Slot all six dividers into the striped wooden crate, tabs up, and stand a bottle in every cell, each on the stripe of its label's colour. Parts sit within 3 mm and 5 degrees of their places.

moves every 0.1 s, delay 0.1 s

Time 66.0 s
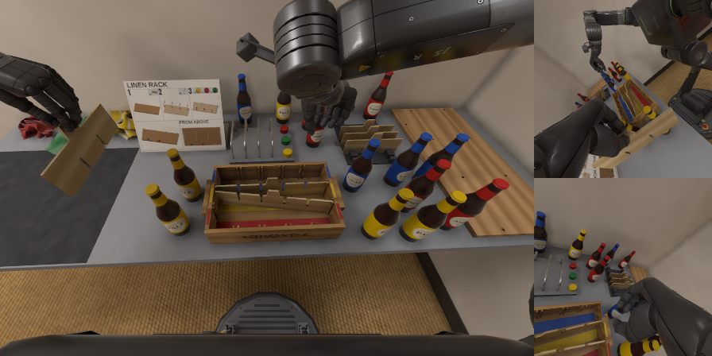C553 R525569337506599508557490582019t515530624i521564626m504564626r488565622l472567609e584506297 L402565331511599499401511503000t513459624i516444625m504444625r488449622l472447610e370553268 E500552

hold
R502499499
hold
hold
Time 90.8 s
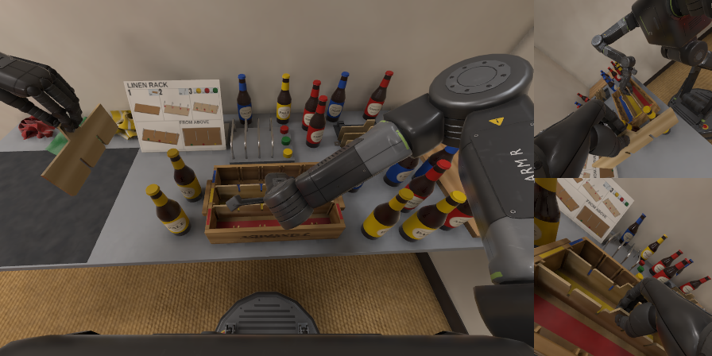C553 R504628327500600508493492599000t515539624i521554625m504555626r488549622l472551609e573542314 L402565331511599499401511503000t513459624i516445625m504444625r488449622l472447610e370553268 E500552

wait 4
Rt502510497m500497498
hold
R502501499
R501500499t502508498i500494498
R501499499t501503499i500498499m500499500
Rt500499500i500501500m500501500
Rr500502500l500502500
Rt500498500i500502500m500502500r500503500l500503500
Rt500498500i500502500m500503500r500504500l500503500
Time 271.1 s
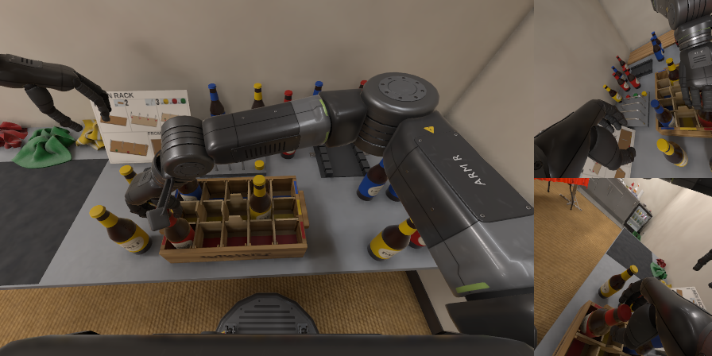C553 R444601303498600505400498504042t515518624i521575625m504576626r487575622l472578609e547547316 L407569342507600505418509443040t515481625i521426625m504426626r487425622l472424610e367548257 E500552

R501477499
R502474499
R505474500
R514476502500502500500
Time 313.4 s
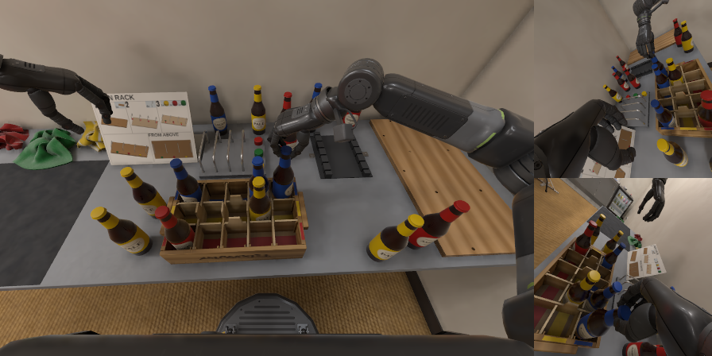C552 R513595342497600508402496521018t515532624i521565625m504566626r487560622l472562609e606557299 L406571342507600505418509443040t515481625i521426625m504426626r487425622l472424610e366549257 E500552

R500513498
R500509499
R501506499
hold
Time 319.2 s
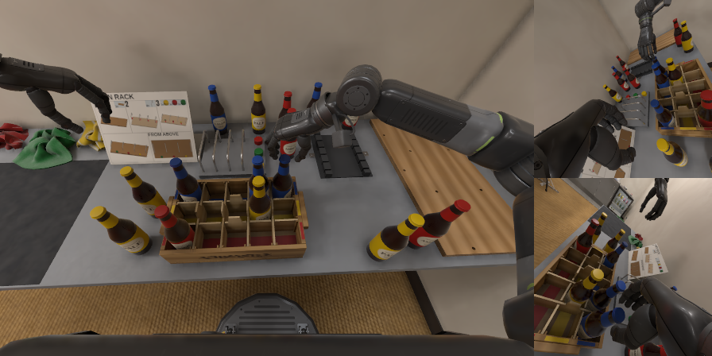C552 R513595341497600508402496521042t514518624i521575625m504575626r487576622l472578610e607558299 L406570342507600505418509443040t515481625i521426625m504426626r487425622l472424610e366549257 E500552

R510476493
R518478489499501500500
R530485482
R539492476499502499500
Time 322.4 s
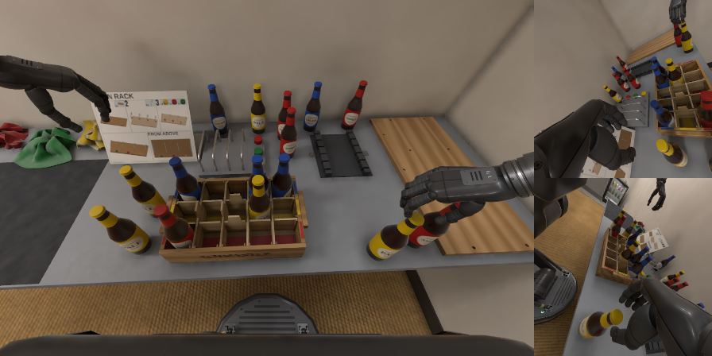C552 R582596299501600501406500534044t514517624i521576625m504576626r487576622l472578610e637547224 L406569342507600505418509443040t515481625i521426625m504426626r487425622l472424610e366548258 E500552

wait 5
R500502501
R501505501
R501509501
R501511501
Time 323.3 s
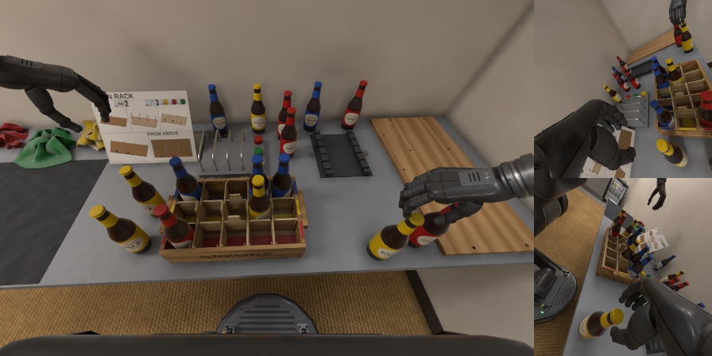C552 R582597299501600501406500534044t514517624i521576625m504576626r487576622l472578610e637547224 L406569342507600505418509443040t515481625i521426625m504426626r487425622l472424610e366548258 E500552

R502513501
R502512501
R502510501
R501507501
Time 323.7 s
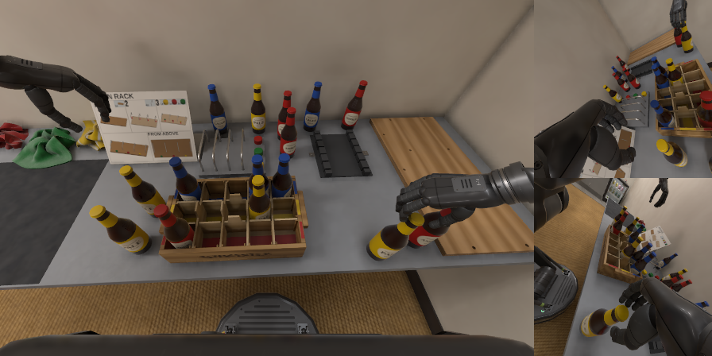C552 R582602300501600501406500534044t514517624i521576625m504576626r487576622l472578610e637547225 L406569342507600505418509443040t515481625i521426625m504426626r487425622l472424610e366548258 E500552

hold
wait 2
Rt501503500i500497500m500497500r500497500l500499500
Ri500498500m500499500l500497500
Rt501508499i500496499m500497499
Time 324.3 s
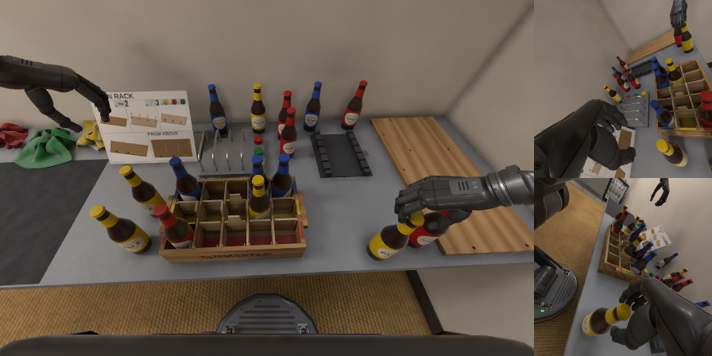C552 R582604300501600501406500534041t515519624i521575625m504575626r487575622l472578610e637547225 L406569342507600505418509443040t515481625i521426625m504426626r487425622l472424610e366548258 E500552

R500500501t500499500i500499500m500499500
Rt500505500i500497500m500497500
Rt500499501i500500501m500499501
Rt500504500i500499500m500499500r500495500l501495500
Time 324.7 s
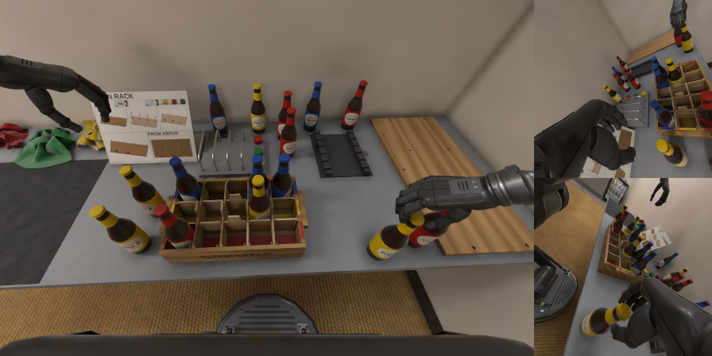C552 R582604300501600501406500534035t515523624i521572625m504572625r487573622l472575610e637547225 L406569342507600505418509443040t515481625i521426625m504426626r487425622l472424610e366548258 E500552

Rt499500500i500498500m500498500r500497500l501499500
Rt500504500i500494500m500494500r500494499l500496500
Ri500495500r500494500l500496500
Rt500504500i500498500m500494500r500494500
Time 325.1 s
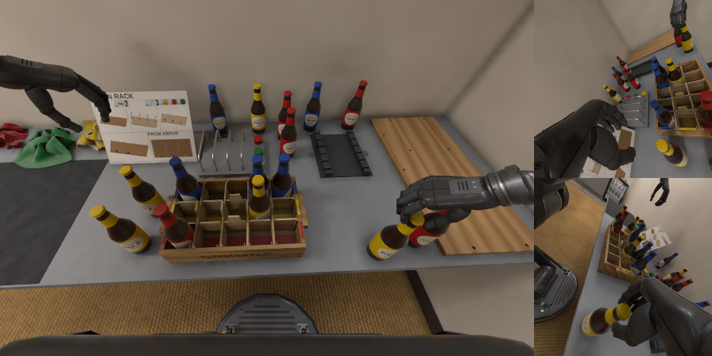C552 R582604300501600501406500534029t515525624i521569626m504569626r487568622l472572610e637547225 L406569342507600505418509443040t515481625i521426625m504426626r487425622l472424610e366548258 E500552

Rt500504500i500501500m500494500r500495500l500495500
Rt500504500m500494500r500494500l500494500
Rt500504500m500499499r500494500l500494500
Rt500504499i500496499m500498498r500498500
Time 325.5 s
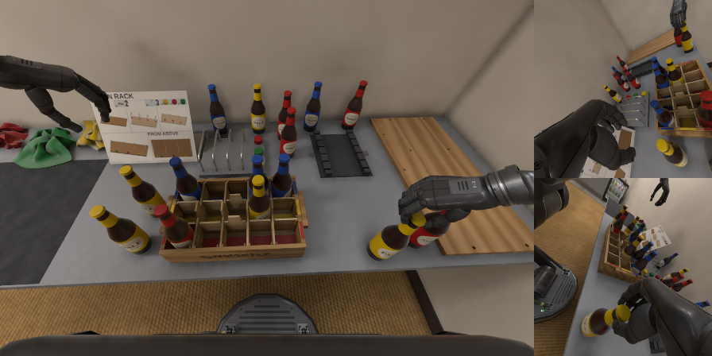C552 R582604300501600501406500534024t515528624i521569626m504564626r487562622l472566610e637547225 L406569342507600505418509443040t515481625i521426625m504426626r487425622l472424610e366548258 E500552

Rt501510497i500492498m500496497
Rt501515495i500490497m500492497
Rt501512496i500493498m500493498
Rt500509498i500494499r500499500l500499500
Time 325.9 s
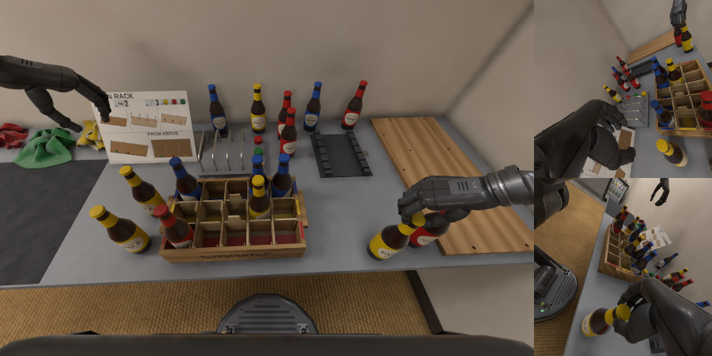C552 R582604300501600501406500534020t515531624i521566625m503565625r487560622l472562610e637547225 L406569342507600505418509443040t515481625i521426625m504426626r487425622l472424610e366548258 E500552

hold
hold
Ri499495499m501495498
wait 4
R501500500
hold
hold
hold
R500496500
R500492500
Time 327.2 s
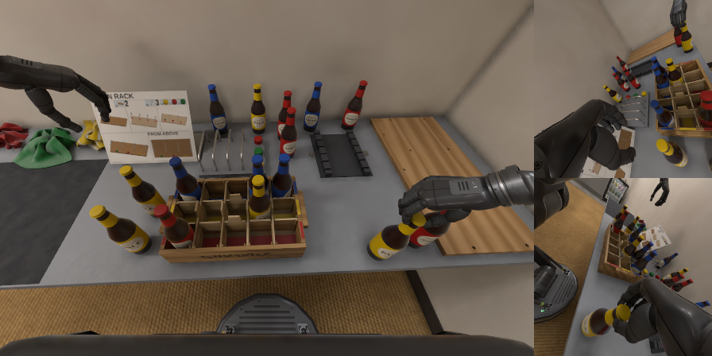C552 R583604300501600501406500534020t515530624i521566625m504564625r487559622l472561610e637547225 L406569342507600505418509443040t515481625i521426625m504426626r487425622l472424610e366548258 E500552

R500485500t501511497i500494499
R500478500t501513496i500493498m500494498
R500468500t501514495
R499463500t501515495i499492498
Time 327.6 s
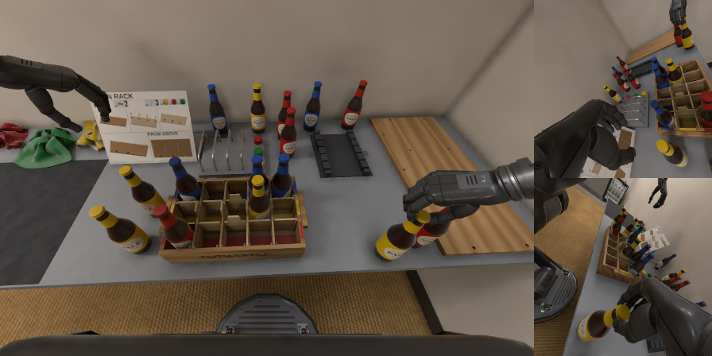C552 R583598300501600501406500534020t516530624i521566625m504564625r487559622l472561610e637547224 L406569342507600505418509443040t515481625i521426625m504426626r487425622l472424610e365548258 E500552

R499460501t500516495i499491498m501492498r500499500l500499500
R499461501
R496462502
R491463503
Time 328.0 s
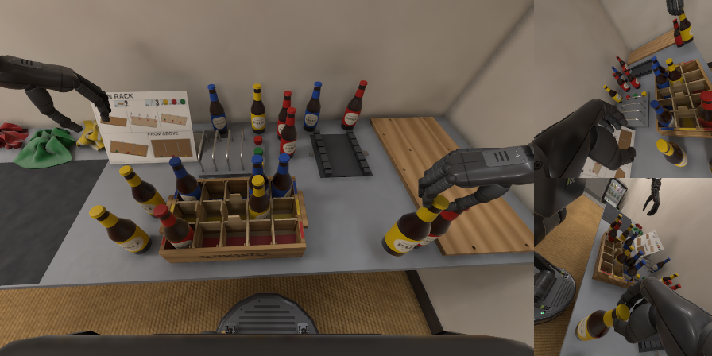C552 R582584300501600501406500534019t516531624i521566626m504564626r487558622l472560610e637547225 L406569342507600505418509443040t515481625i521426625m504426626r487425622l472424610e365548258 E500552

R483466506500498500500
R475471510500496500500
R466479513500494500500
R460487515501493501500e497501547
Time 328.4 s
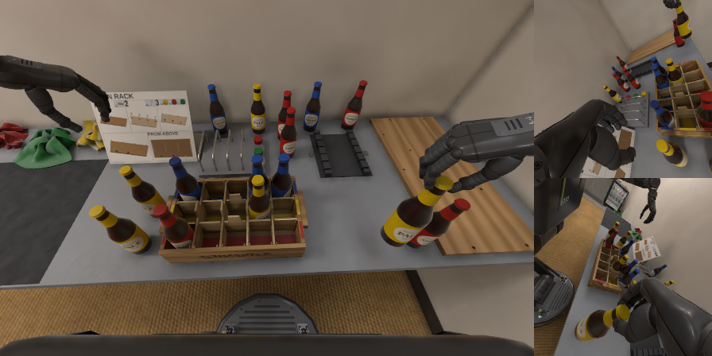C552 R575572303501600501405500531019t516531624i521566626m504564626r487558622l472560610e638548235 L406569342507600505418509443040t515481625i521426625m504426626r487425622l472424610e365548258 E500552

R457493515501493501500
R456496515501493501500e491499549
R456498515501493501500
R456498515501493501500
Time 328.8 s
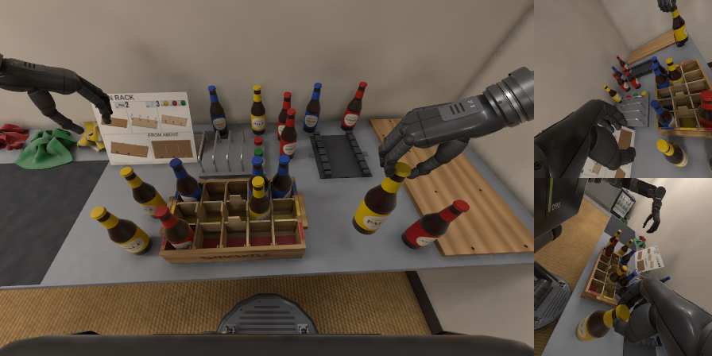C552 R558571309500600502402499521019t516531624i521566626m504564626r487558622l472560610e636550254 L406571342507600505418509443040t515481625i521426625m504426626r487425622l472424610e365549257 E500552

R456497515501493501500e480497549
R456496515501493501500
R457496516502493501500
R457497515502493501500
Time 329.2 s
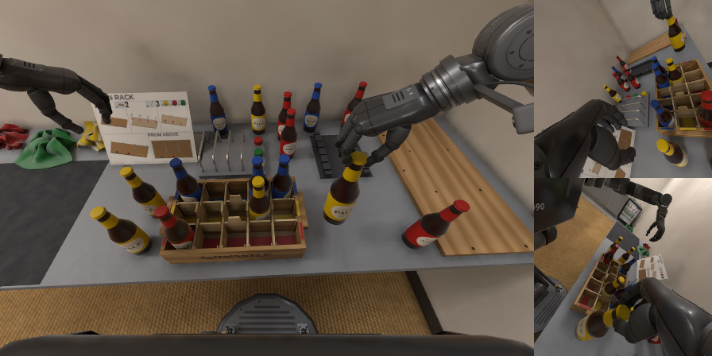C552 R541570315499600503401498512019t516531624i521565626m504564626r487558622l472560610e628549273 L406570342507600505418509443040t515481625i521426625m504426626r487425622l472424610e366549257 E500552

R457497514501493501500
R457496514501493501500e469496538
R457497514501493501500
R460498513502493501500
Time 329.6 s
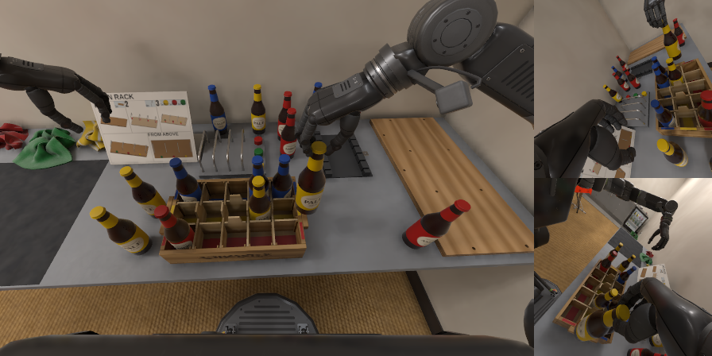C552 R523569321497600504400497502019t516531624i521565626m504564626r487558622l472560610e617548289 L406570342507600505418509443040t515481625i521426625m504426626r487425622l472424610e366548257 E500552

R473502509
R487506504
R498507500
R502504498
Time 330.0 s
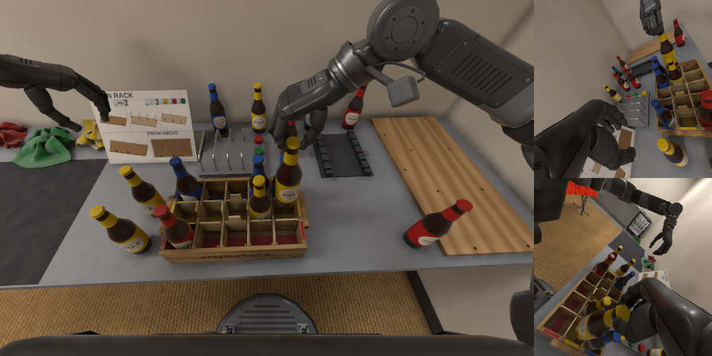C553 R514571324497600505400497497019t516531624i521565626m504564626r487558622l472560610e608548298 L406569342507600505418509443040t515481625i521426625m504426626r487425622l472424610e366548257 E500552

R502501498
hold
hold
hold
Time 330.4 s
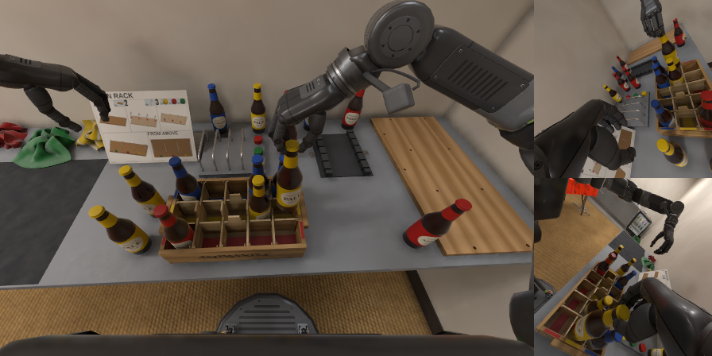C553 R514572324496600505400496497019t516531624i521565626m504564626r487558622l472560610e607549298 L406569342507600505418509443040t515481625i521426625m504426626r487425622l472424610e366548257 E500552

hold
hold
hold
R502497497t499515495
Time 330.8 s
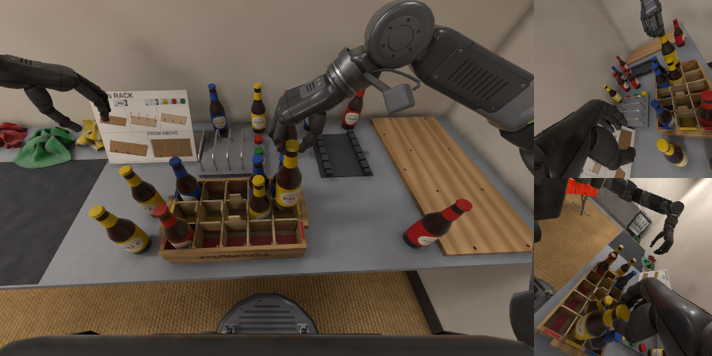C553 R514572324496600505400496497019t516531624i521565626m504564626r487558622l472560610e608549298 L406569342507600505418509443040t515481625i521426625m504426626r487425622l472424610e366548257 E500552

hold
R502496498
hold
R502497499
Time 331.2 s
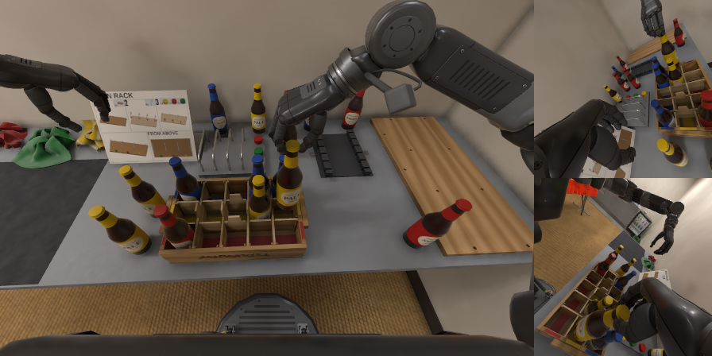C553 R514572324496600505400496497019t515531624i521565626m504564626r487558622l472560610e608549298 L406569342507600505418509443040t515481625i521426625m504426626r487425622l472424610e366548257 E500552

hold
hold
hold
hold
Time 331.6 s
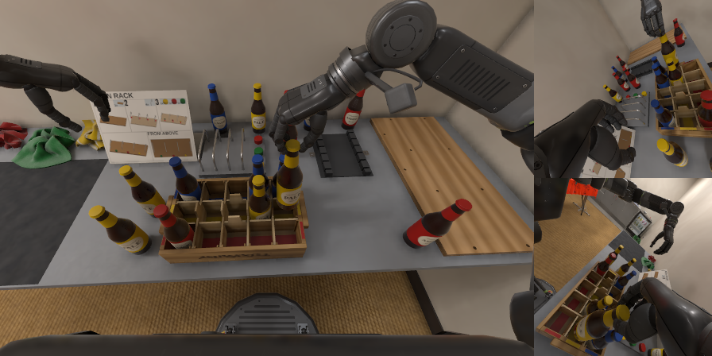C553 R514572324496600505400496497019t515531624i521565626m504564626r487558622l472560610e608549298 L406569342507600505418509443040t515481625i521426625m504426626r487425622l472424610e366548257 E500552

hold
hold
R501500498
R501502498500500501500
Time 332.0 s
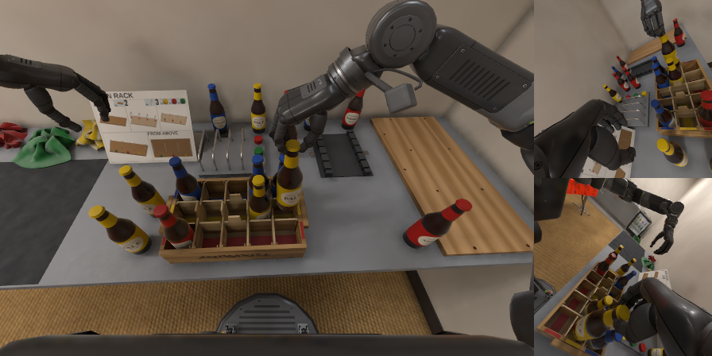C553 R514572324496600505400496497019t515531624i521565626m504564626r487558622l472560610e608549298 L406569342507600505418509443040t515481625i521426625m504426626r487425622l472424610e366548257 E500552

R501504498
R501504499501500502500
hold
hold
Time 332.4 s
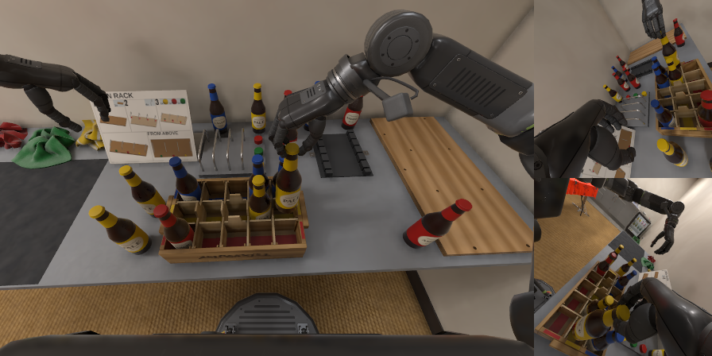C553 R514575324495600506400495497019t515531624i521565626m504564626r487558622l472560610e609550297 L406569342507600505418509443040t515481625i521426625m504426626r487425622l472424610e366548257 E500552

hold
hold
Rm500491496
hold
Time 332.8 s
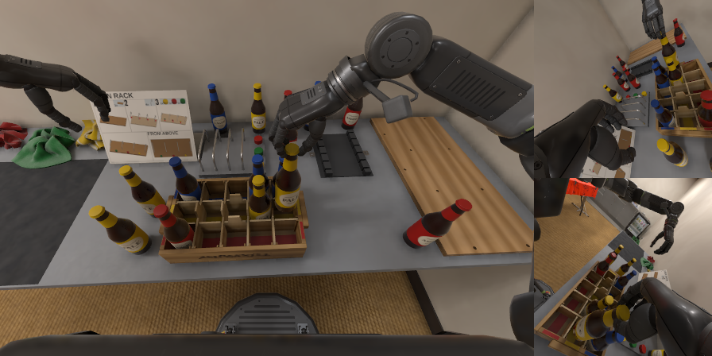C553 R514575324494600506400495497019t515531624i521565626m504564626r487558622l472560610e609551297 L406569342507600505418509443040t515481625i521426625m504426626r487425622l472424610e366548257 E500552

hold
hold
hold
hold
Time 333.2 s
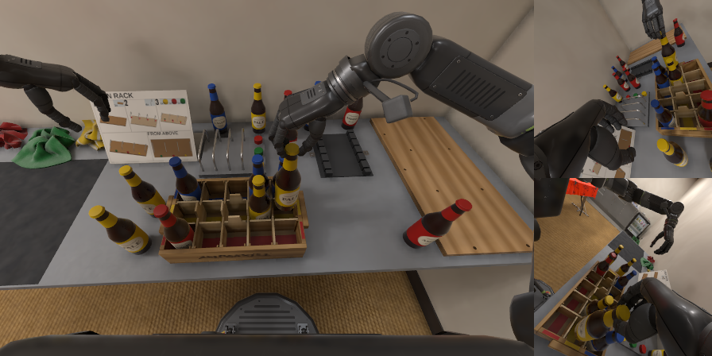C553 R514575324494600506400495497019t515530624i521565626m503563626r487558622l472560610e609551297 L406569342507600505418509443040t515481625i521426625m504426626r487425622l472424610e366548257 E500552

R501499498
R501500498
R501502499
R501502499
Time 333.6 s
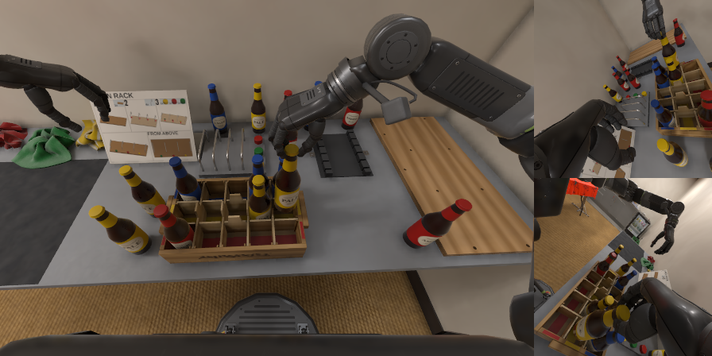C553 R514575324494600506400495497019t515530624i521565626m503563626r487558622l472560610e609551297 L406569342507600505418509443040t515481625i521426625m504426626r487425622l472424610e366548257 E500552

R502503499
R502503499
R502504499e501500499
R501504499
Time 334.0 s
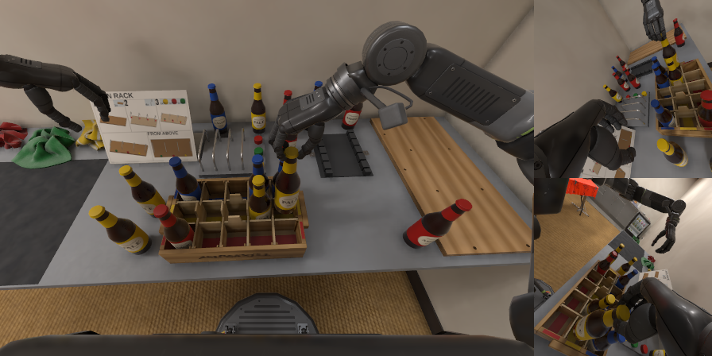C553 R514578324494600506400495497019t515530624i521565626m503563626r487558622l472560610e609552297 L406569342507600505418509443040t515481625i521426625m504426626r487425622l472424610e366548257 E500552

R501504499
R501505499
R501506499
R501506499
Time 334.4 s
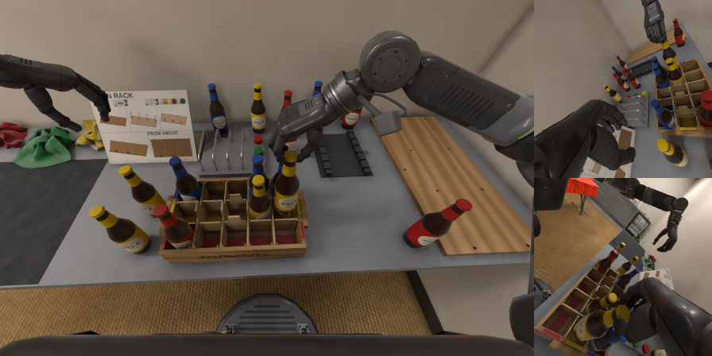C553 R514580325494600506400495497019t515530624i521565626m503563626r487558622l472560610e609553297 L406569342507600505418509443040t515481625i521426625m504426626r487425622l472424610e366548257 E500552

R501504499
R501502499
R501500499
hold
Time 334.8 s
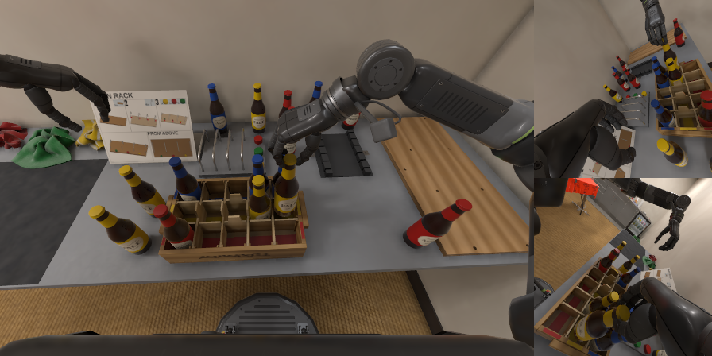C553 R513583325494600506400495497019t515530624i521565626m503563626r487558622l472560610e609554296 L406569342507600505418509443040t515481625i521426625m504426626r487425622l472424610e366548257 E500552

hold
hold
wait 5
R502498498
R502500498
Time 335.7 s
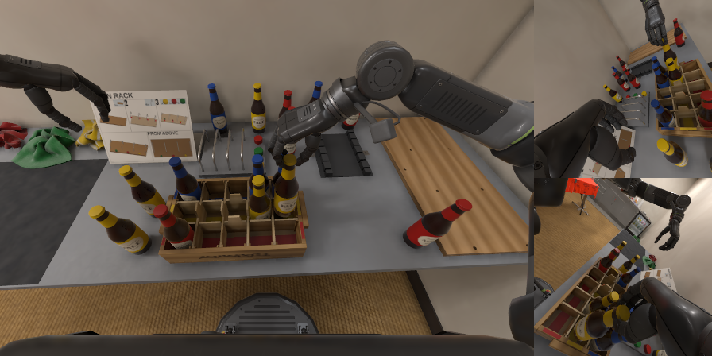C553 R513583325494600506400495497019t515530624i521565626m503563626r487558622l472560610e609554296 L406569342507600505418509443040t515481625i521426625m504426626r487425622l472424610e366548257 E500552

R502501499
R501502499
R501502499
R501503498
